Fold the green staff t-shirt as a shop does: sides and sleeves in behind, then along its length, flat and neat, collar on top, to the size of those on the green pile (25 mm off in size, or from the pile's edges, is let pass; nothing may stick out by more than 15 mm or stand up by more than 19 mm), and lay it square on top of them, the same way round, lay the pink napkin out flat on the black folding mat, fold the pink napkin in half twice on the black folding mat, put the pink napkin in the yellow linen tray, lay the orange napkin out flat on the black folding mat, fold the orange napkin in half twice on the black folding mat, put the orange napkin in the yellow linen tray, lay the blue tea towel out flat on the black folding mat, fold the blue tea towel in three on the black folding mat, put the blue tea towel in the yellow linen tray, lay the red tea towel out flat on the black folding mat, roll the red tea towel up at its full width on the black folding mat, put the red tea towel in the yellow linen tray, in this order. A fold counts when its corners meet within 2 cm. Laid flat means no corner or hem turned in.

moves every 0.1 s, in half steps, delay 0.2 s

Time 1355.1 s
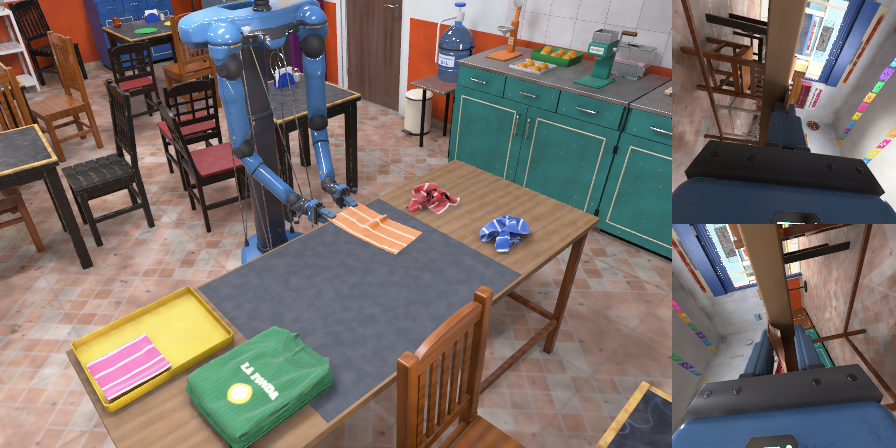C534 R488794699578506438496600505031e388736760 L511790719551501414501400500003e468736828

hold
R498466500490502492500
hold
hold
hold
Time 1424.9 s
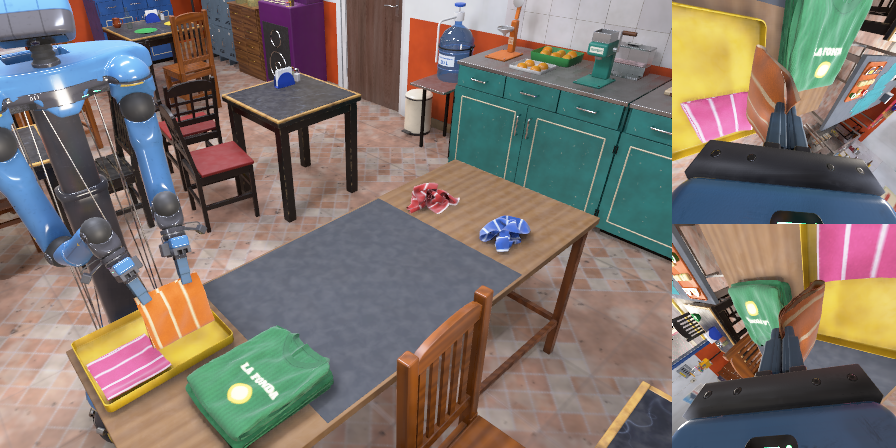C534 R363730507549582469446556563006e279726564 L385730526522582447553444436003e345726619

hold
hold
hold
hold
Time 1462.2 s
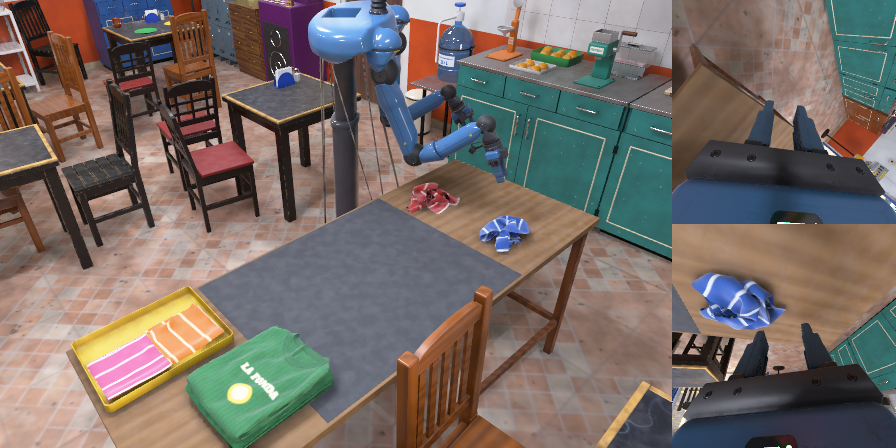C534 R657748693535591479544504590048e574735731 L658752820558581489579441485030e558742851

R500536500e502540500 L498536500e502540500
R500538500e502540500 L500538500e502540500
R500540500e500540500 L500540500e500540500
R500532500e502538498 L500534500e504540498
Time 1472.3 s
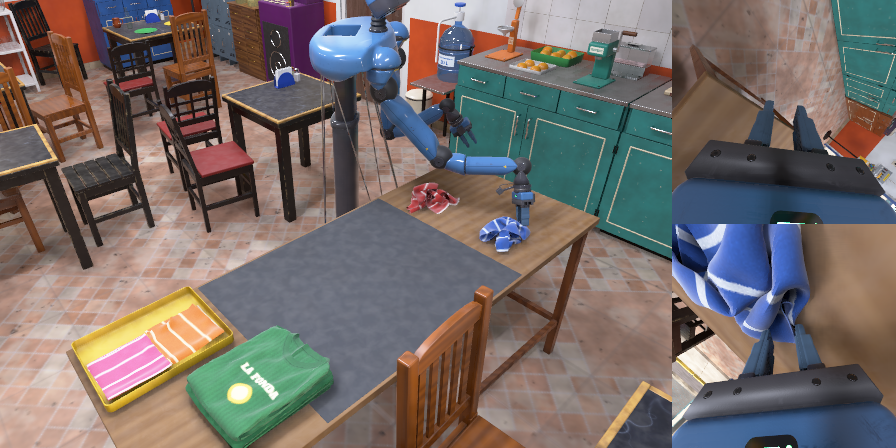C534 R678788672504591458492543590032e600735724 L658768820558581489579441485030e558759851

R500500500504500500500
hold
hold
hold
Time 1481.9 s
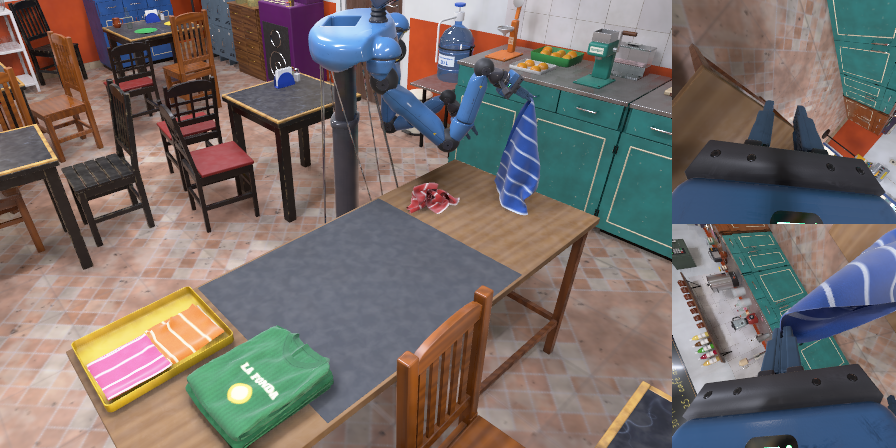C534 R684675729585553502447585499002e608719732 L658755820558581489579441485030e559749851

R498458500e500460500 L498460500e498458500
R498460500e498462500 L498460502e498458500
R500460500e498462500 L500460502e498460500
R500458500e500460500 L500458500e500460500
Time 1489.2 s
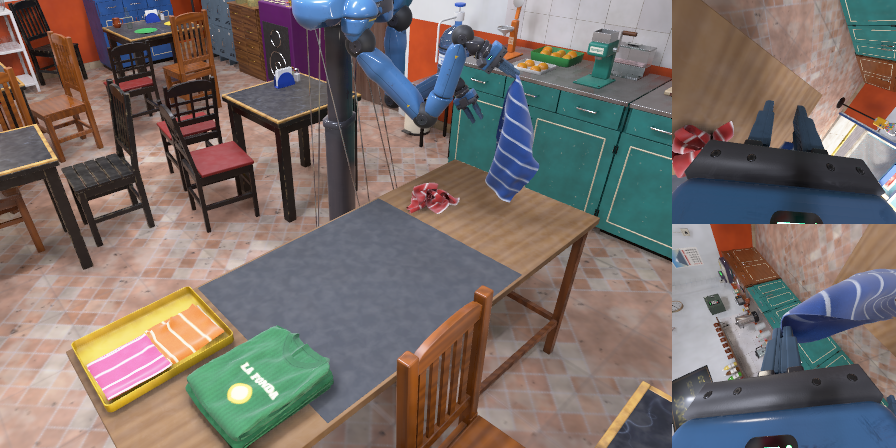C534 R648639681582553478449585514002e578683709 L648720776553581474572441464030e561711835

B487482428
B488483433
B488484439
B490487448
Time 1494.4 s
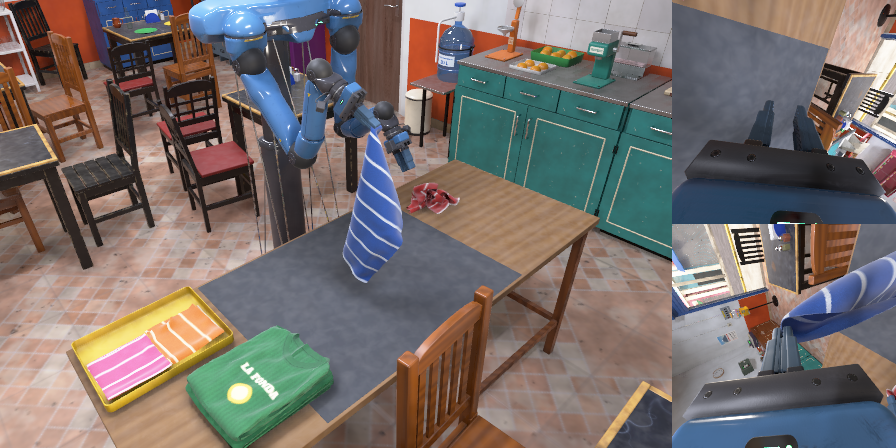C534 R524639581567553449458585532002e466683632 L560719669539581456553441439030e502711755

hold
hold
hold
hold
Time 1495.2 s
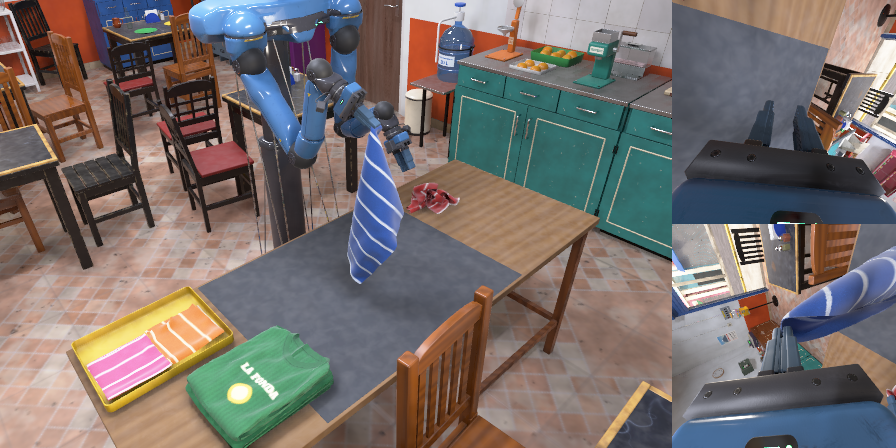C534 R524639581567553449458585532002e466683632 L560719669539581456553441439030e502711755

hold
hold
hold
hold
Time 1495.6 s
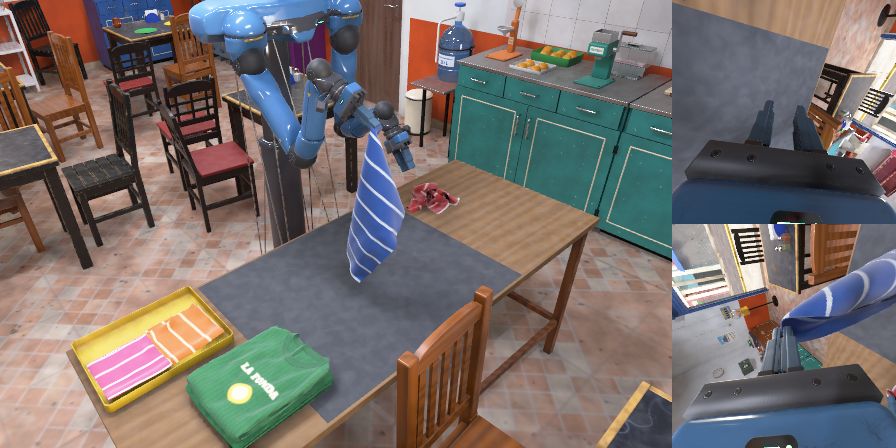C534 R524639581567553449458585532002e466683632 L560719669539581456553441439030e502711755

hold
hold
hold
hold
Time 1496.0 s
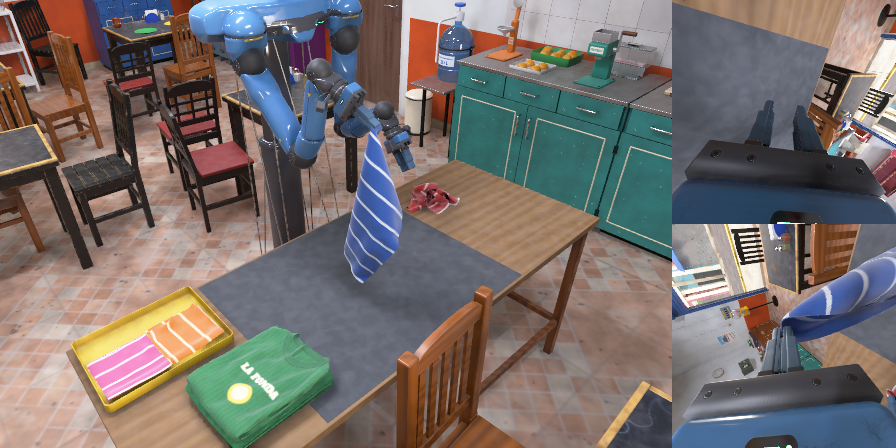C534 R524639581567553449458585532002e466683632 L560719669539581456553441439030e502711755

hold
hold
hold
hold
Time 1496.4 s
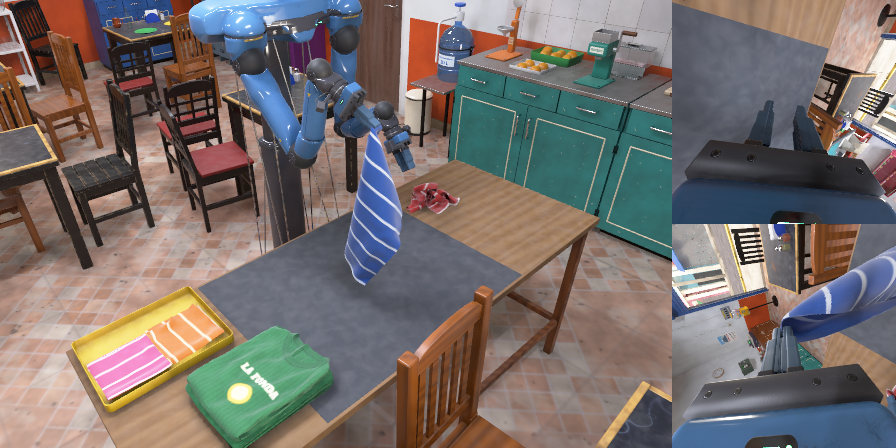C534 R524639581567553449458585532002e466683632 L560719669539581456553441439030e502711755

hold
hold
hold
hold
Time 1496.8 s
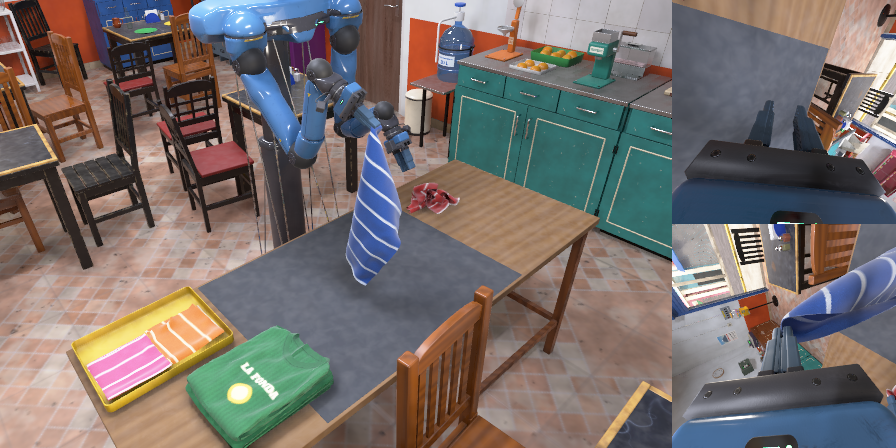C534 R524639581567553449458585532002e466683632 L560719669539581456553441439030e502711755

hold
hold
hold
hold
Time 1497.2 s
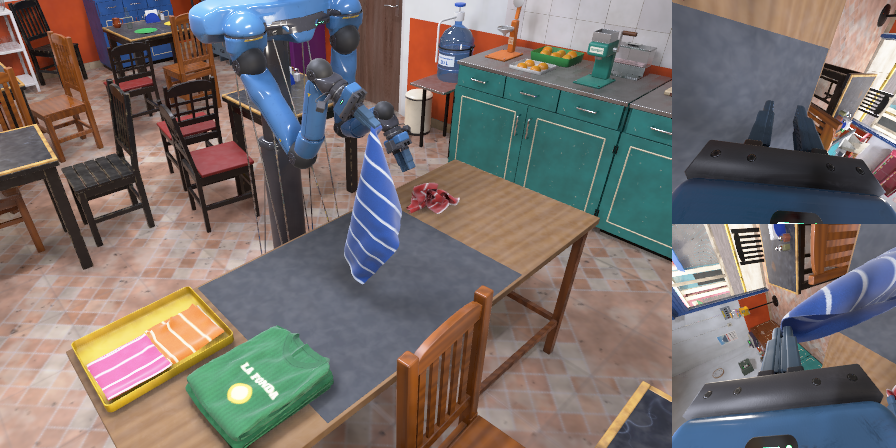C534 R524639581567553449458585532002e466683632 L560719669539581456553441439030e502711755

hold
hold
hold
hold
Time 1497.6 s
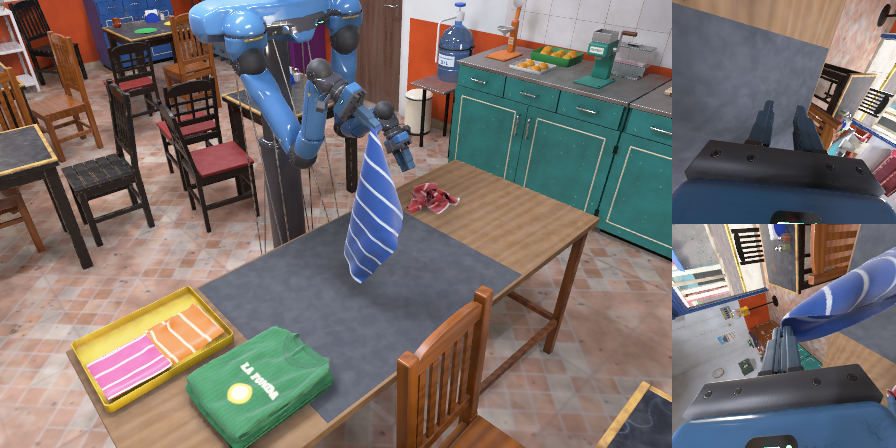C534 R524639581567553449458585532002e466683632 L560719669539581456553441439030e502711755

hold
hold
hold
hold
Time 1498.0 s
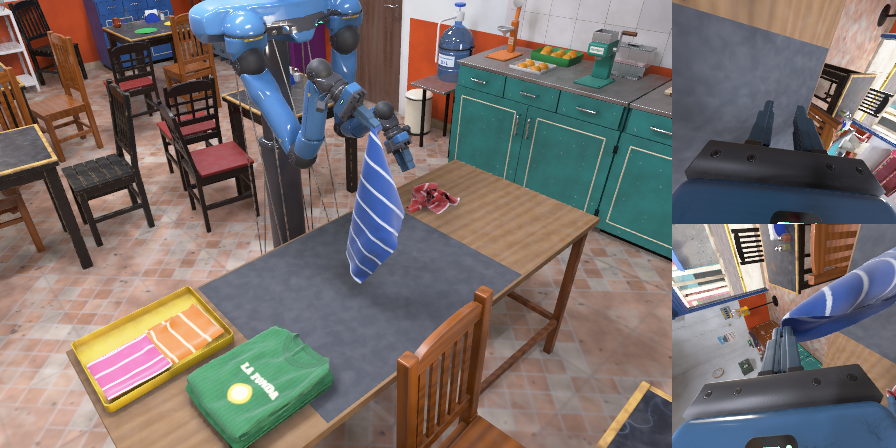C534 R524639581567553449458585532002e466683632 L560719669539581456553441439030e502711755

hold
hold
hold
hold
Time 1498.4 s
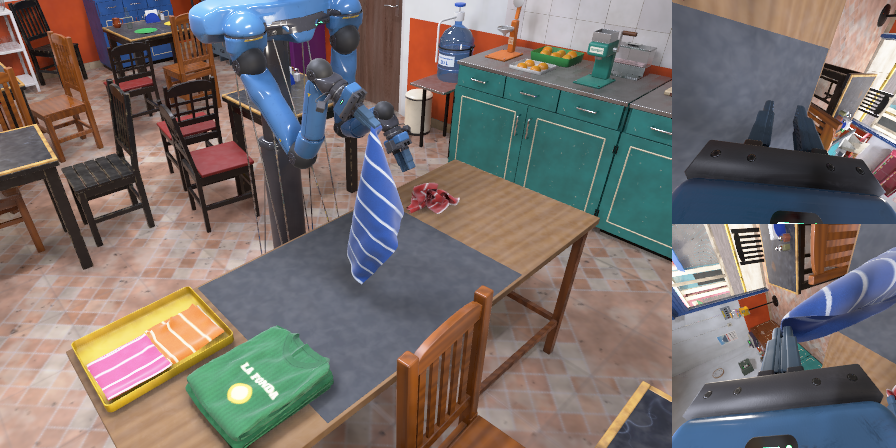C534 R524639581567553449458585532002e466683632 L560719669539581456553441439030e502711755

hold
hold
hold
hold
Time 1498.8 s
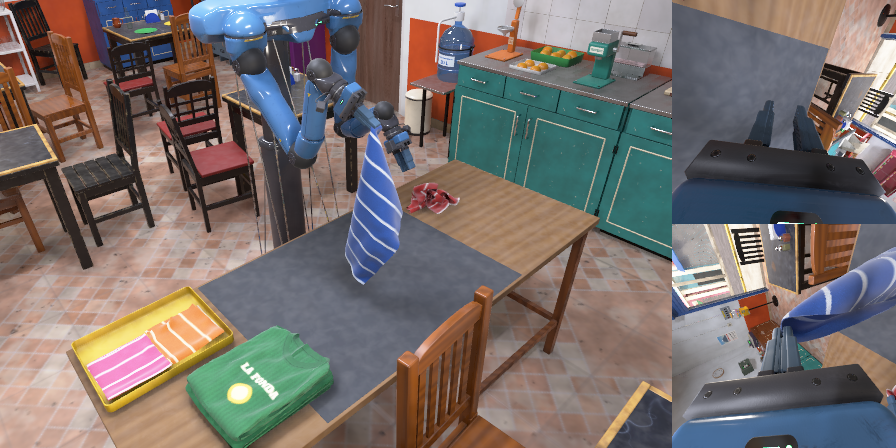C534 R524639581567553449458585532002e466683632 L560719669539581456553441439030e502711755

hold
hold
hold
hold
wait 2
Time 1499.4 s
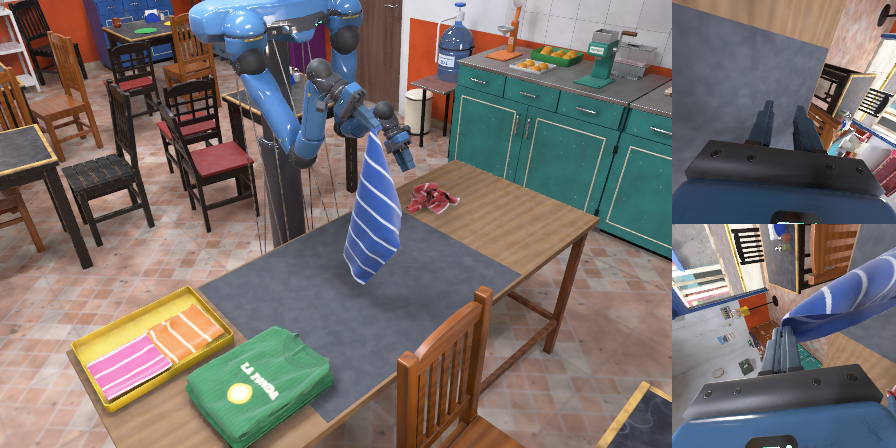C534 R524639581567553449458585532002e466683632 L560719669539581456553441439030e502711755

hold
hold
hold
hold
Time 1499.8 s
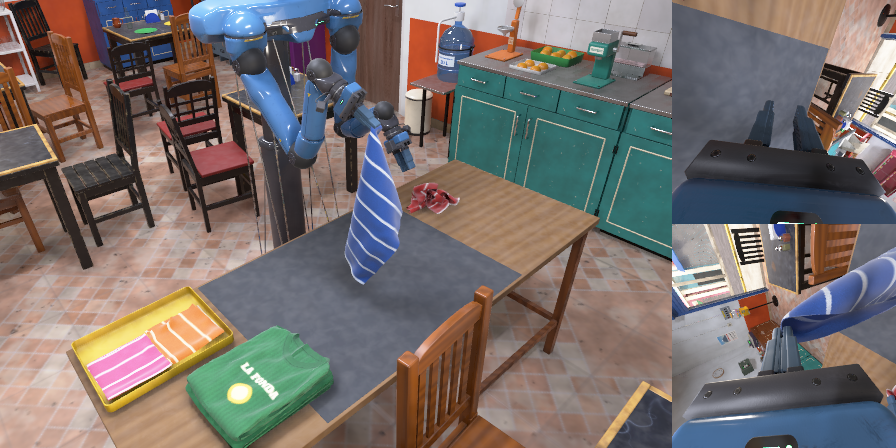C534 R524639581567553449458585532002e466683632 L560719669539581456553441439030e502711755

hold
hold
hold
hold
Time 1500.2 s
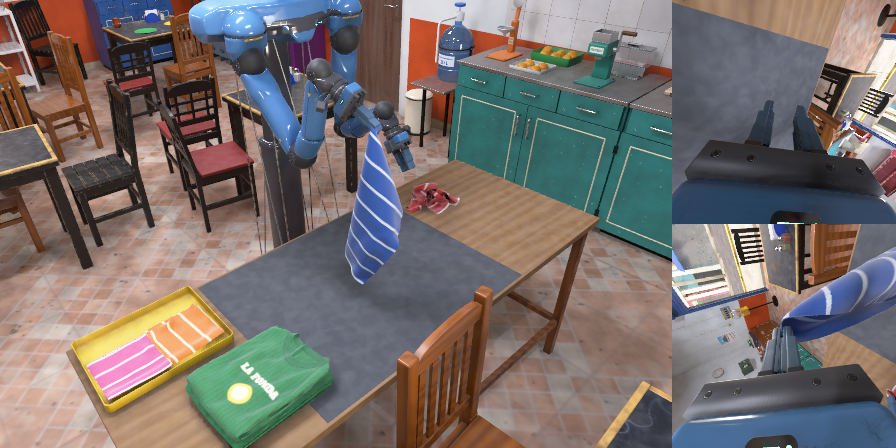C534 R524639581567553449458585532002e466683632 L560719669539581456553441439030e502711755

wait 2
R500500500500506500500 L498498498494496508500
R502500502500512500500 L496494494486490516500
R508498506500512500500 L494490488484488518500
R512498508500512500500 L494488484484490518500
R514500510500514500500 L494486482484490518500
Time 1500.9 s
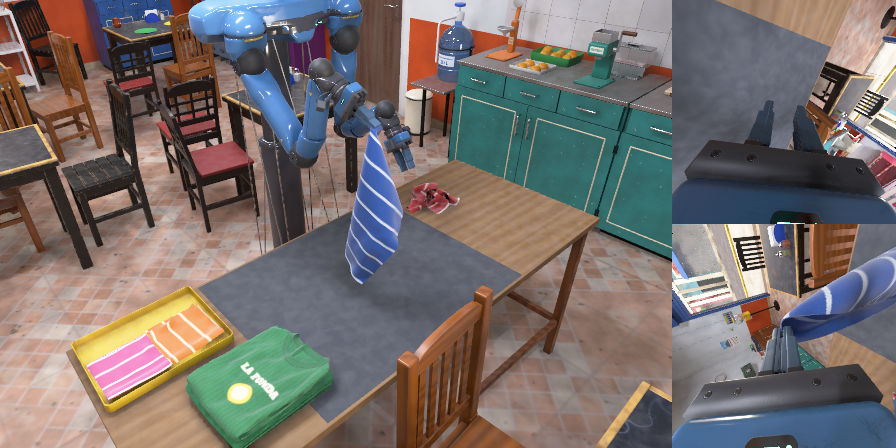C534 R524639581565553445460585535002e467683634 L560719668535581452560442445030e502711755

R516500510500514500500 L492484480484488518500
R518498512500512500500 L488482476484488518500
R520498514500512500500 L486480472484490516500
R520498514500514500500 L488478472484490516500
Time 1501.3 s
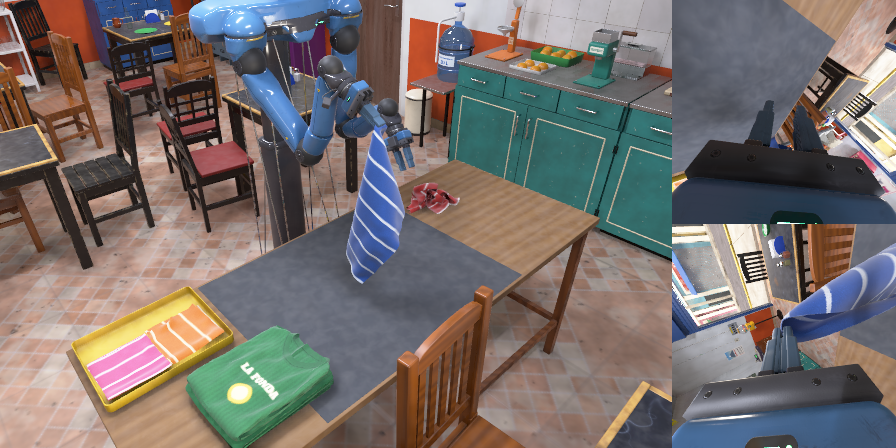C534 R528639583559553439463585539002e471682638 L558716663528579445572445458030e503711753

R520498514500514500500 L488480474484490518500
R520498514500512500500 L488480474484488518500
R520498514500512500500 L488482472484488518500
R518500514500514500500 L486484472484490518500
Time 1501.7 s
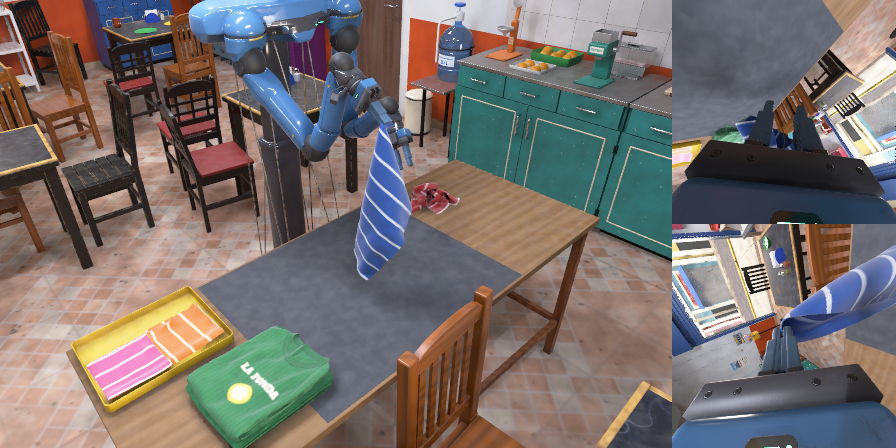C534 R532639586552553434467585542002e476681642 L556711657523575438582450471030e505711750

R518500512498514500500 L486484472484490518500
R518498512498512500500 L486486472482488516500
R516498512500510500500 L484486472482486512500
R516498512500512500500 L482488470482486510500
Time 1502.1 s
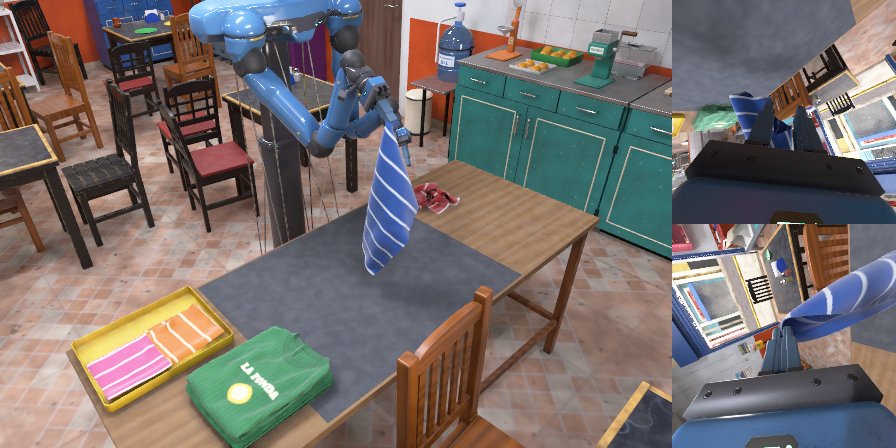C534 R537639589545553428472585545002e481680647 L553707651519569430590459484030e506711748

R516500510500512500500 L481488466482486512500
R518500512500510498500 L481488464482486512500
R520500512500510500500 L481486464480486510500
R518498512500512500500 L479486466480486512500
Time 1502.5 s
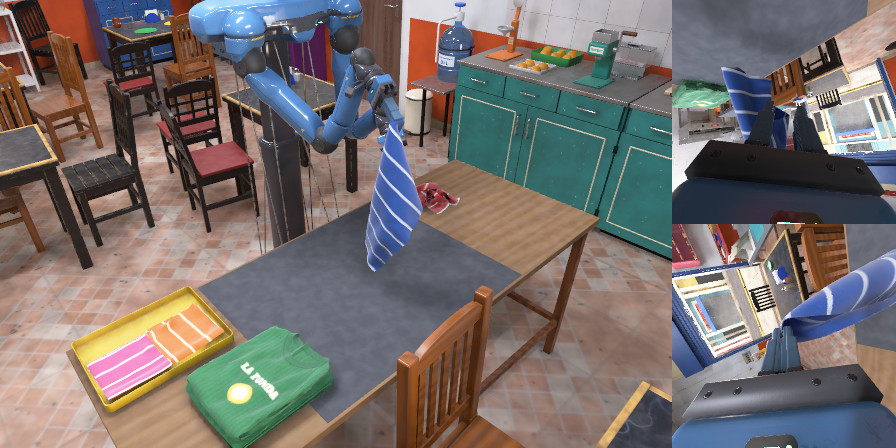C534 R540639591539553425476585547002e484679651 L549705644521561424594467500030e505711749

R516498512500512500500 L477488466482486512500
R516500510500510500500 L479490464482486512500
R516498510500510500500 L481492464482486512500
R514498510500512500500 L483492468482486512500
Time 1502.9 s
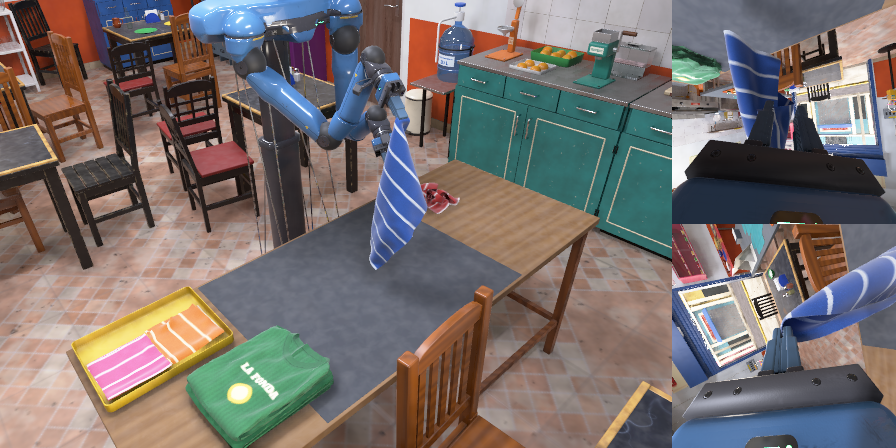C534 R544639594532553422480585549002e488677655 L544702636525552418596476515030e505711749

R512498508500512500500 L482490472482486510500
R510500506500512500500 L484490478482486510500
R506500506500512498500 L488492482482486512500
R504498506500510498500 L494494488482486512500
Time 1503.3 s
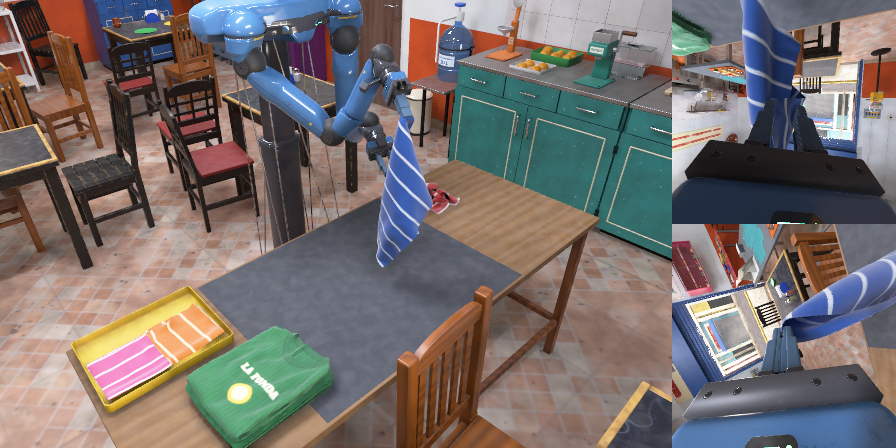C534 R547639596525553419484585551002e491674658 L540701629531543415595487528030e505711748

R502498504500510500500 L496496492482488510500
L498498496488492506500
hold
hold
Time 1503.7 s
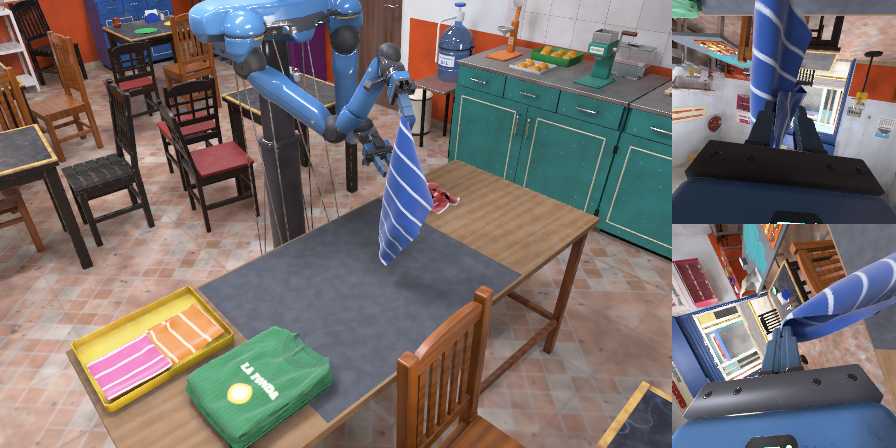C534 R548639597519553417488585552002e493673659 L539700626536534413592499538030e504711749

hold
hold
R498500498
hold
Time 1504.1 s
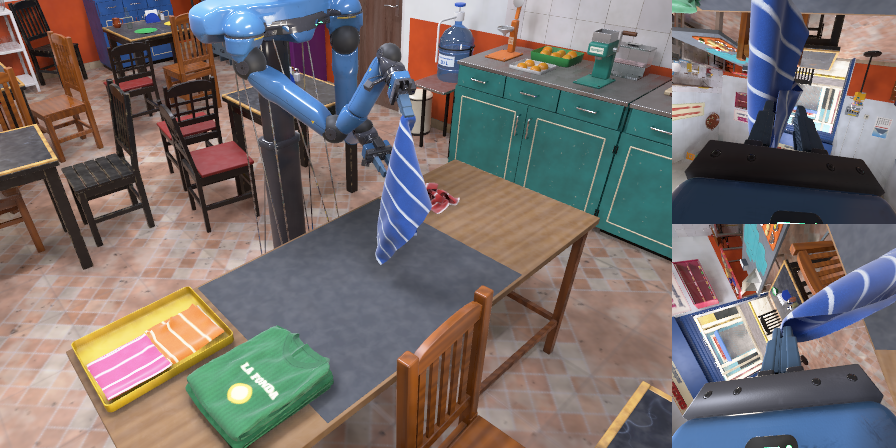C534 R548639597519553417488585552002e493673659 L539700626536534413592500539030e504711749

hold
hold
hold
hold
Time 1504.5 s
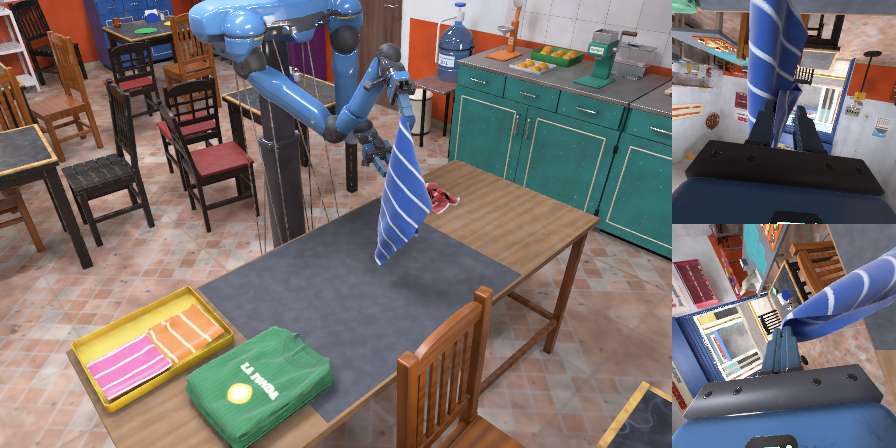C534 R548639596519553417488585552002e493673659 L539700626536534413592500539030e504711749

hold
hold
hold
hold
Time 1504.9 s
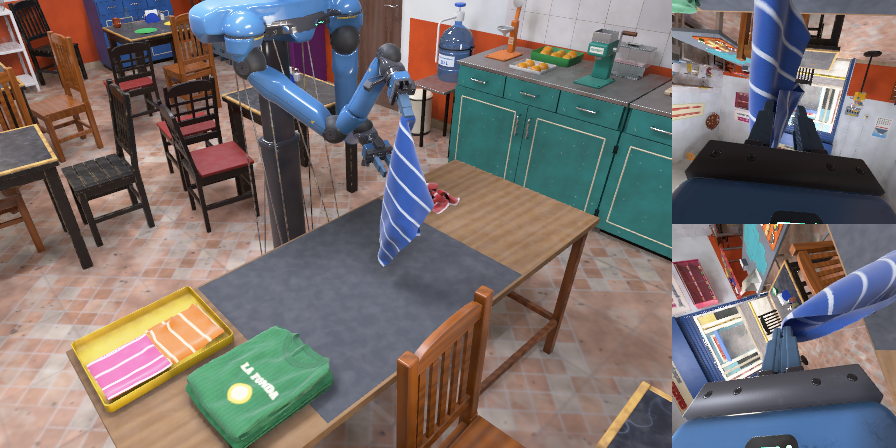C534 R548639596519553417488585552002e493673659 L539700626536534413592500539030e504711749

hold
hold
hold
hold
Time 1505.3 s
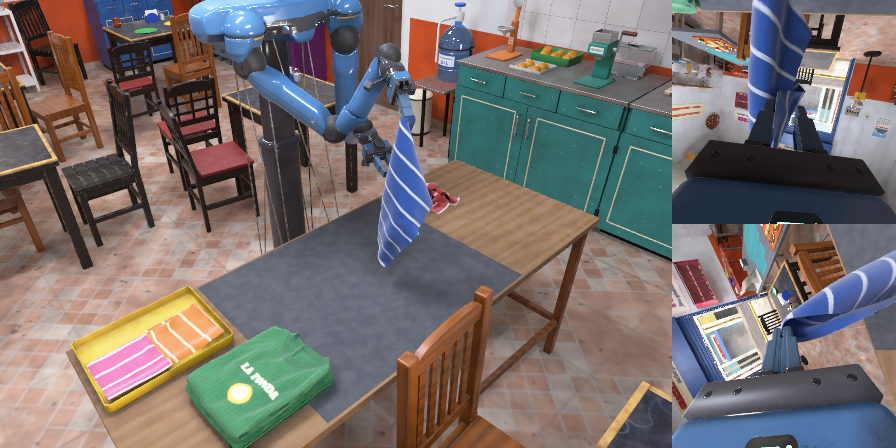C534 R548639596519553417488585552002e493673659 L539700626536534413592500539030e504711749

hold
hold
hold
hold
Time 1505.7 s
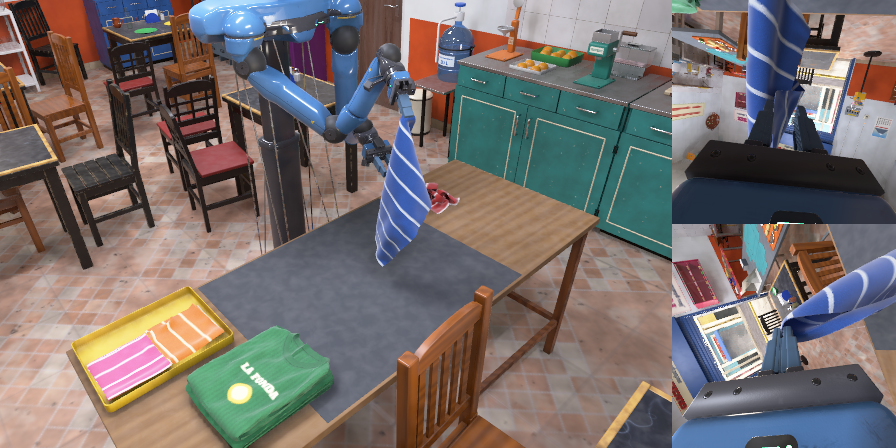C534 R548639596519553417488585552002e493673659 L539700626536534413592500539030e504711749

hold
hold
hold
hold
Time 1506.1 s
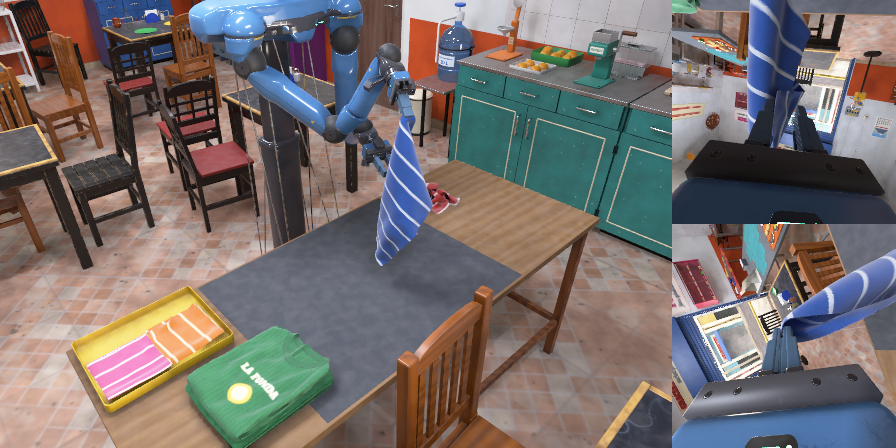C534 R548639596519553417488585552002e493673659 L539700626536534413592500539030e504711749

hold
hold
hold
hold
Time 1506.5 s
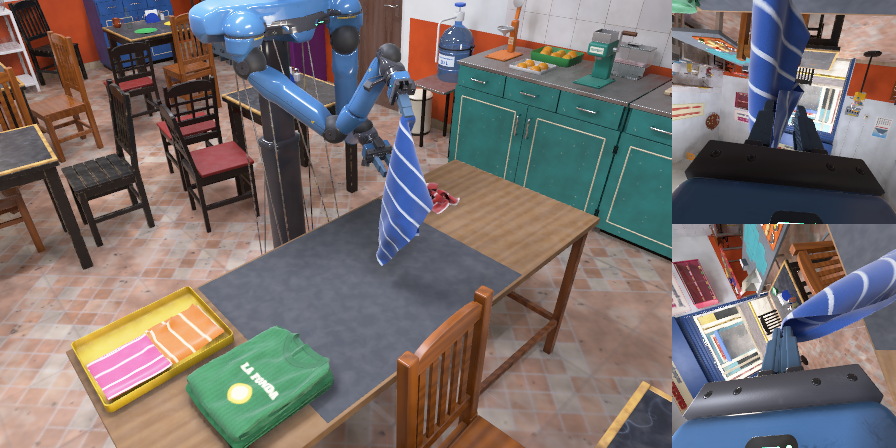C534 R548639596519553417488585552002e493673659 L539700626536534413592500539030e504711749

hold
hold
hold
hold
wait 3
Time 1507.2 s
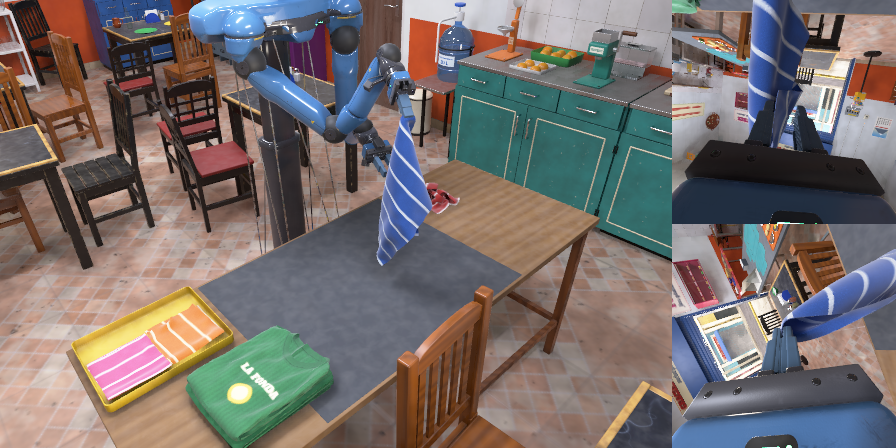C534 R548639596519553417488585552002e493673659 L539700626536534413592500539030e504711749

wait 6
L504500486
L509502468
L511502456
L513502452
L513506456
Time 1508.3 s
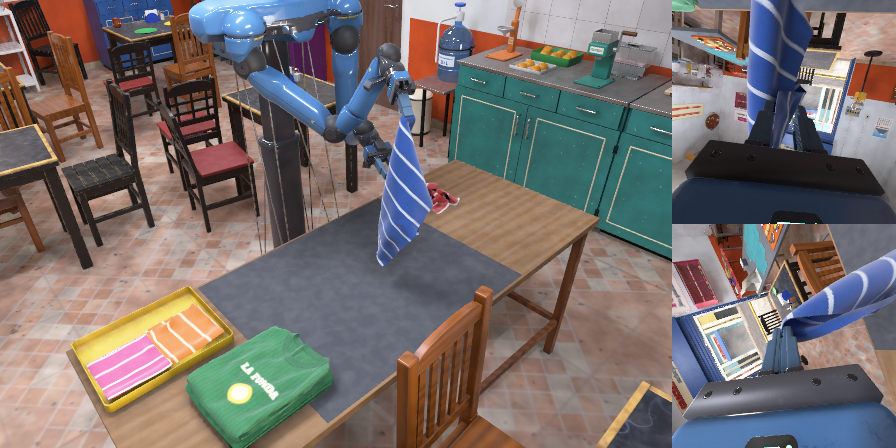C534 R548639596519553417488585552002e493673659 L540700621536534413592500539030e505711746

L515508464
L514510470
L512510472
L510510478
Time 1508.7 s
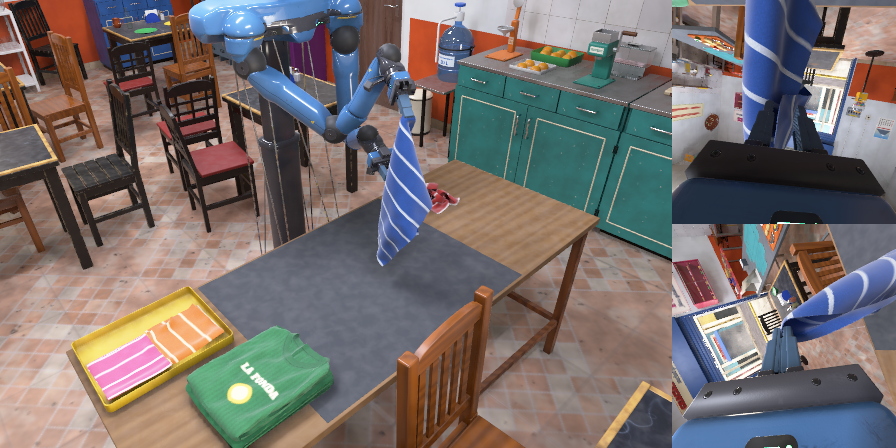C534 R548639596519553418488585552002e493673659 L543701612536534413592500539030e507710737

L506508486
L502504492
hold
hold
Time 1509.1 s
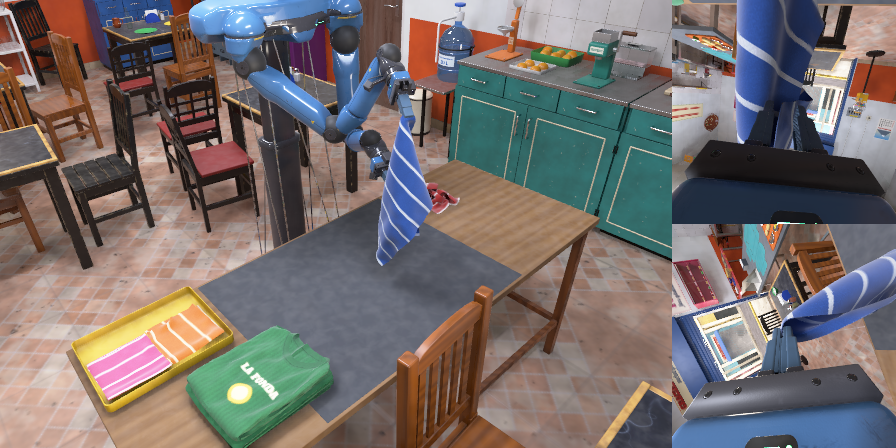C534 R548639596519553417488585552002e493673659 L545704608536534413592500539030e508709733

L500500502500500500491
hold
hold
hold
L498498500500500500491
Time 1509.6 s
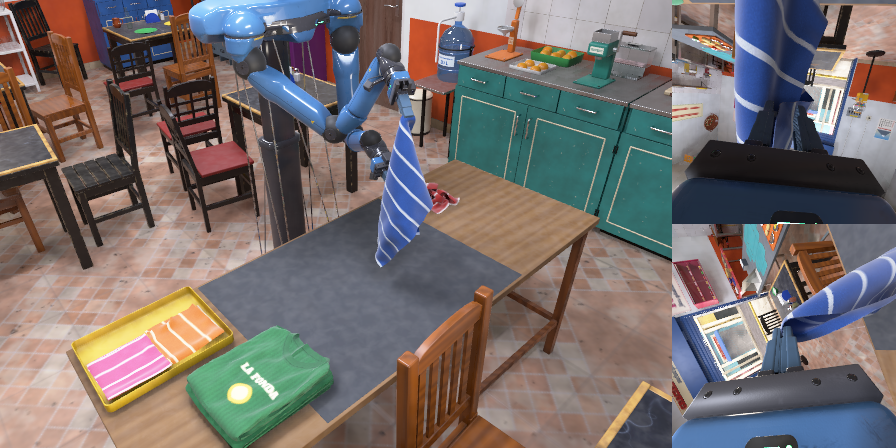C534 R548639596519553417488585552002e493673659 L545704607536534413592500539030e508709733

hold
L500498500
L500498500500500500496
hold
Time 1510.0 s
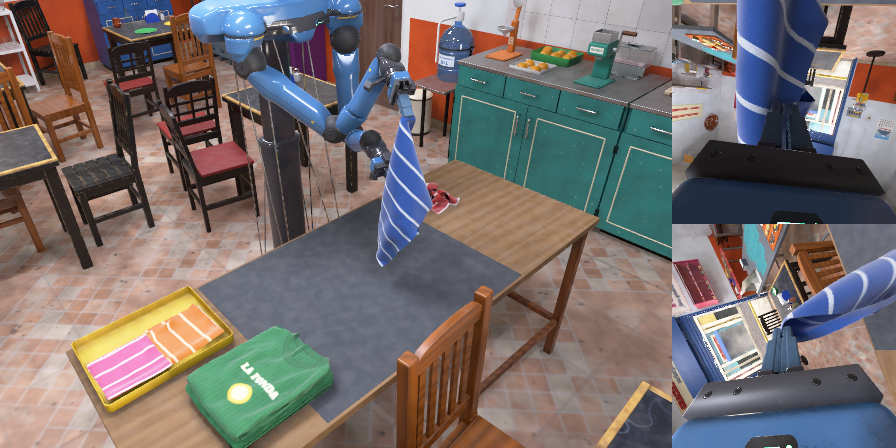C534 R548639596519553417488585552002e493673659 L545704607536534413592500539012e508709733

L500500500
hold
L500500500500500500495
hold
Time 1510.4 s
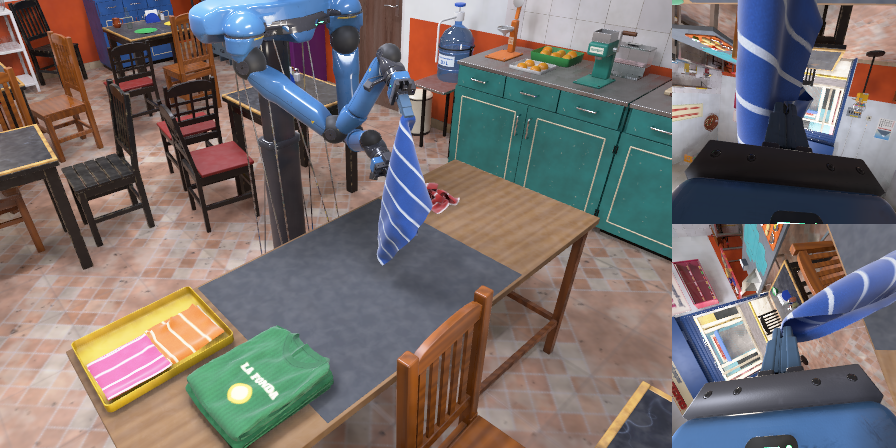C534 R548639596519553417488585552002e493673659 L545704607536534413592500539005e508709733

hold
hold
hold
hold
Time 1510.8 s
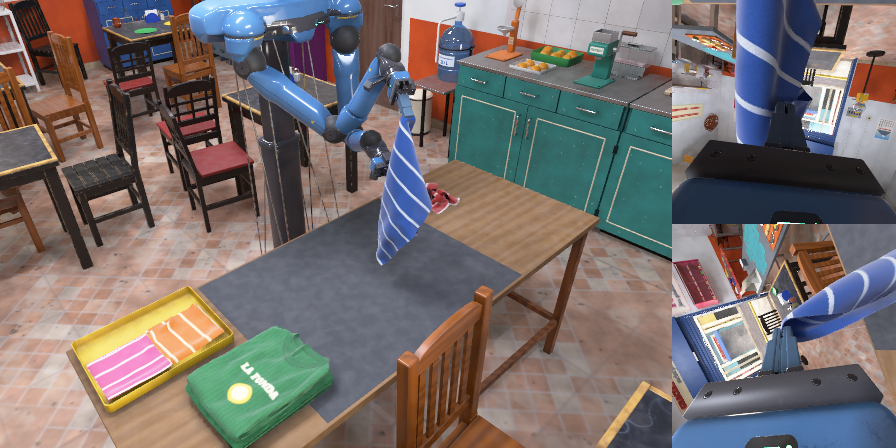C534 R548639596519553417488585552002e493673659 L545704607536534413592500539002e508709733

hold
hold
hold
hold
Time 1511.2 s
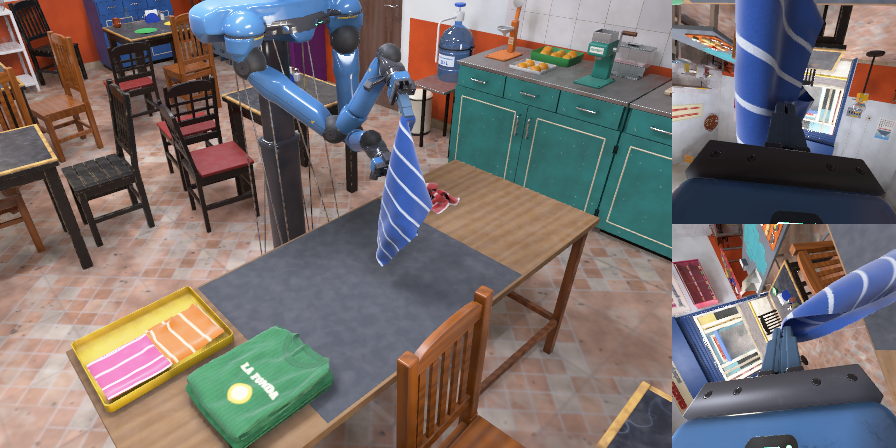C534 R548639596519553417488585552002e493673659 L545704607536534413592500539002e508709733

hold
hold
hold
hold
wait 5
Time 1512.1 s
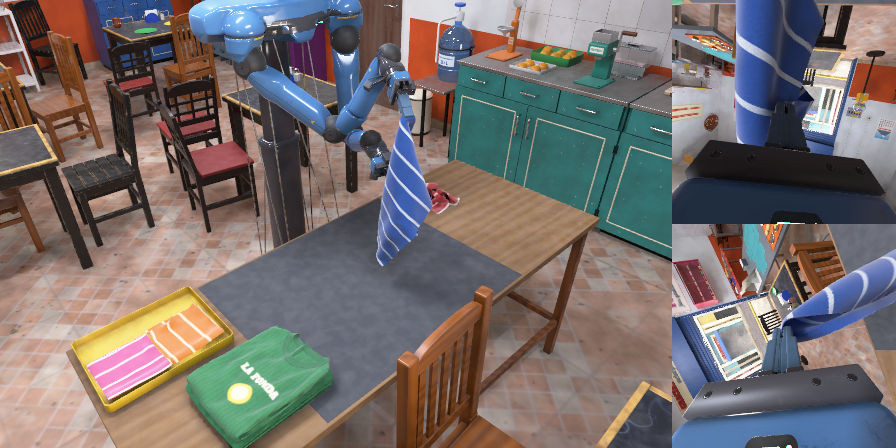C534 R548639596519553417488585552002e493673659 L545704607536534413592500539002e508709733

hold
hold
R498500498500492500500 L506498504506504494500
R496500492500484500500 L514494506510508486500
R492500484500482500500 L524488508512510482500
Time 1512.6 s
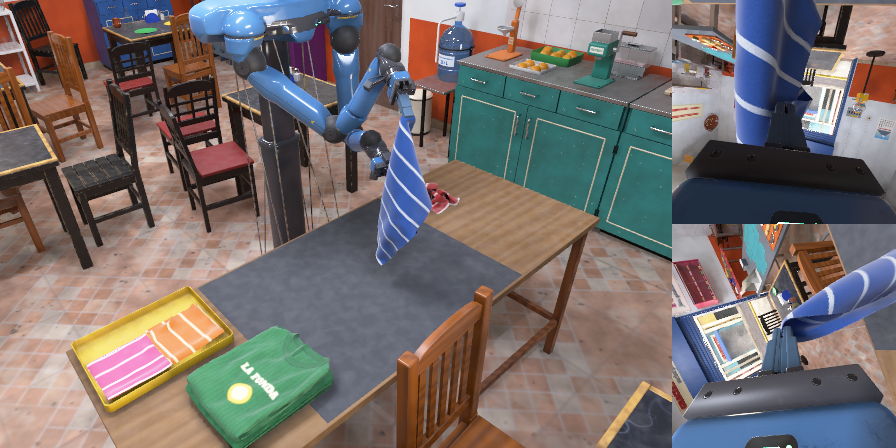C534 R548639596520553418488585552002e493673659 L546704607536534413592499538002e508709733

R490502478502482502500 L532484511512510482500
R488504474502480502500 L538482513512510482500
R486504474500480500500 L542480513512508482500
R488504474500482500500 L542480511512508482500
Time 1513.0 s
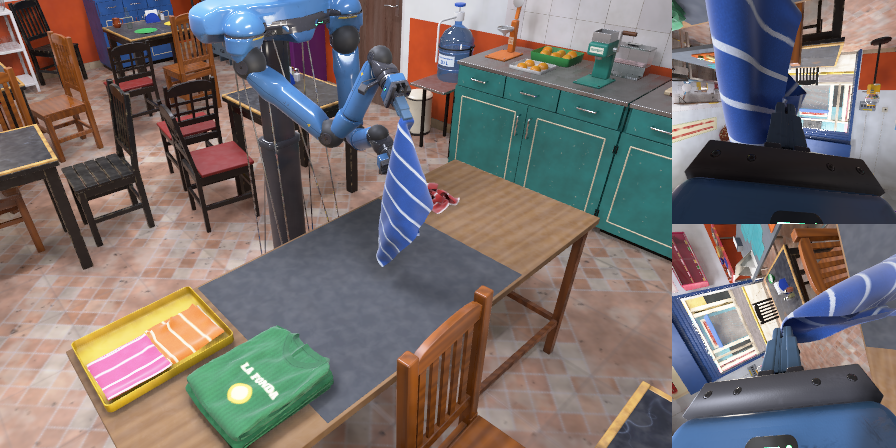C534 R547639592531554422480584550002e490675655 L551701609534537414594484530002e510708732

R488502476500482500500 L538480511512510482500
R490504478502480500500 L534480511512510484500
R490506482502480502500 L530480508512508484500
R492506482500480502500 L530480506512508482500
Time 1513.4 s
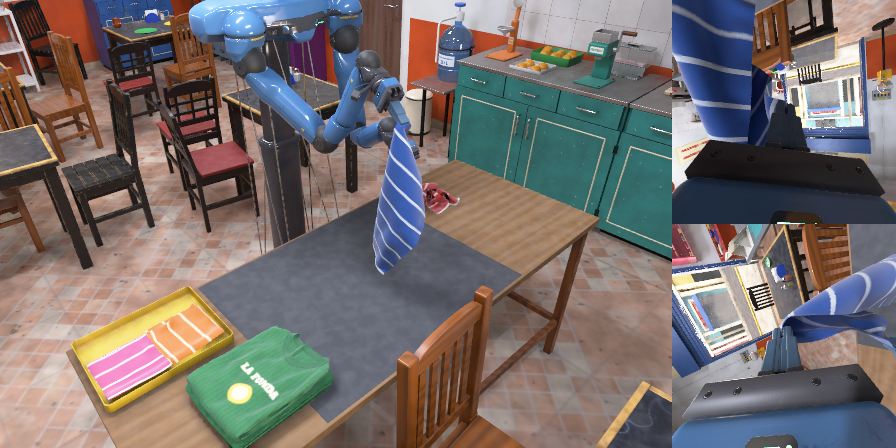C534 R544640587542554427473584547002e485677649 L560697612533541415593469521002e513708729

R494508482500480500500 L528478506512510482500
R494510484502482500500 L528478508512510482500
R492510484502482500500 L526478506512508482500
R494510484500480500500 L528476506512508484500
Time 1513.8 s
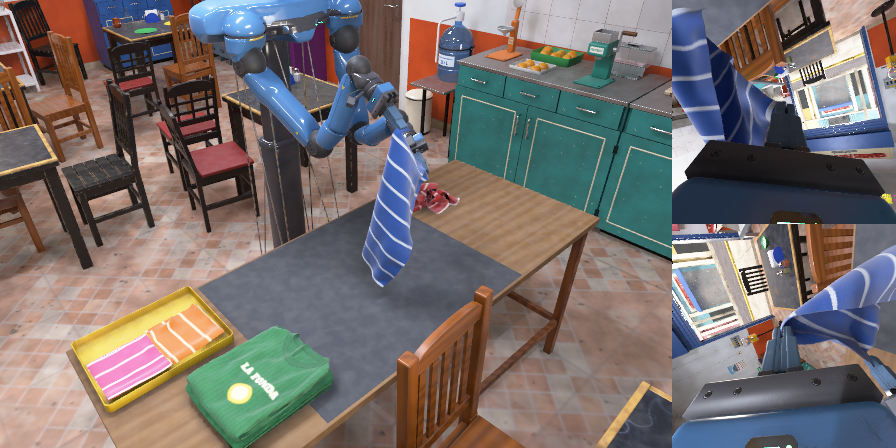C534 R542642583552555435465583543002e480679644 L567692613533544417589455511002e517706725

R494512484500480502500 L528476506512510484500
R494512484500480502500 L528474504512510482500
R496512486500480500500 L526476502512510482500
R496514486502482500500 L526474502512508484500
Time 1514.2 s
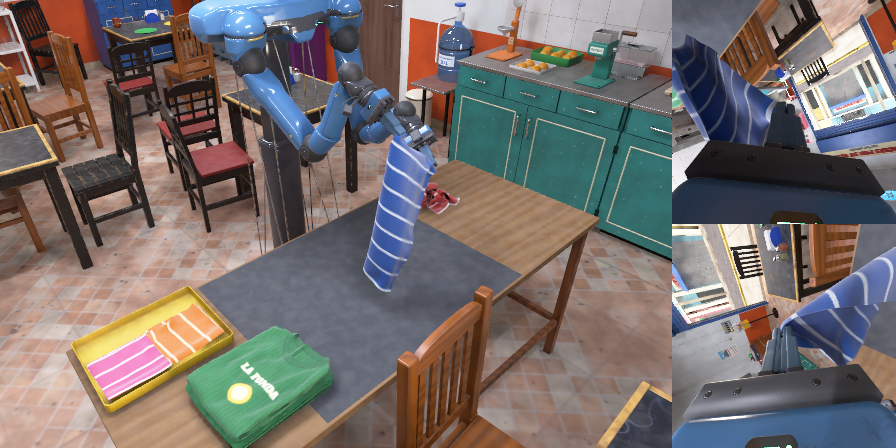C534 R541645579560556443458583538002e475680639 L573687615533548418583444500002e521704721

R496516486502482502500 L524472502512508484500
R498516488500480502500 L522472502512510482500
R498516490500480500500 L524472502512510482500
R498518490502480500500 L524470502512510482500
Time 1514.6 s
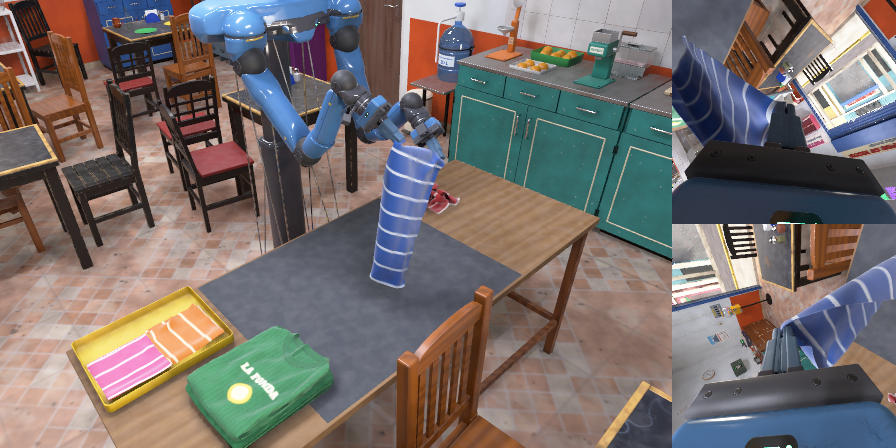C534 R541648576567557453453582532002e470681635 L579681615534551421574434489002e525701716

R500518490500482500500 L520468500512510482500
R502520492500482500500 L520464498512508484500
R504522492500480502500 L524460494512508484500
R504524490500480502500 L524458494512510482500
